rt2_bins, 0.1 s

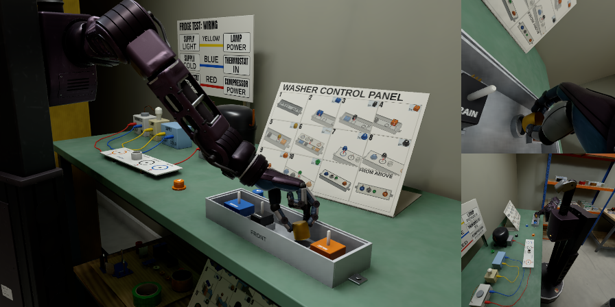R 24 -702 51, -15 -42 -90, 67 -71 22, 21, tips 13 24 104, 19 55 105, 5 60 105, -9 36 47, -18 35 43. Base. Camera -641 -969 380, 82 51 -26, 53 -85 0

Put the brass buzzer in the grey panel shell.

0 128 128 126 128 128 128 235 128 129 128 128 128 128 128 128 128 128 128 128 128 128 128 128 128 128
